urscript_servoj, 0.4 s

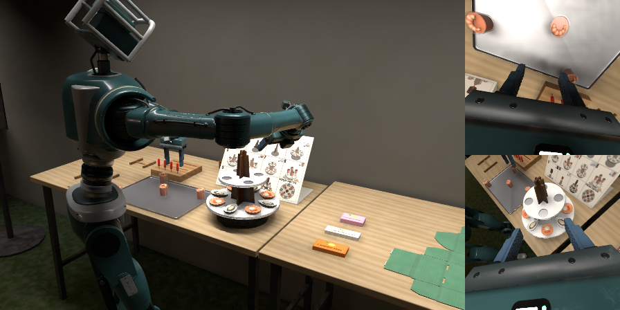R joints 95 55 -99 81 -38 67 104, 521 -200 1110, 0 76 -65, 100 0 0, 75. L joints 60 77 -86 113 72 -69 -100, 359 366 890, 1 1 -100, -65 76 0, 61. Torso joints 479. Base. Camera -198 -1380 1543, 41 85 -32, 90 -44 0
servoj([1.6565, 0.9608, -1.7327, 1.4216, -0.6682, 1.1729, 1.8151]) # right
rq_move(81) # right
servoj([1.0385, 1.3383, -1.5022, 1.9710, 1.2569, -1.2039, -1.7408]) # left
rq_move(115) # left
set_torso([0.479])
set_base([0.000, 0.000, 0.0000])

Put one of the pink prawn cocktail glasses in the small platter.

servoj([0.9556, 1.4406, -1.5201, 1.8099, 1.3338, -1.0500, -1.9884]) # left
set_base([0.000, 0.000, -0.0006])
